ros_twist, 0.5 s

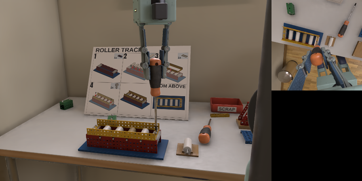R 393 98 233, 0 0 -100, 5 -100 0, 31. Base. Camera -208 274 347, 95 -19 -26, -21 -98 -3

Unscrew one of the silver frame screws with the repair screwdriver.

twist: {linear: {x: 0.000, y: -0.001, z: -0.002}, angular: {x: 0.00, y: 0.00, z: -2.16}}
gripper: {position: 0.022}
cmd_vel: {linear: {x: 0.000, y: 0.000}, angular: {z: 0.000}}
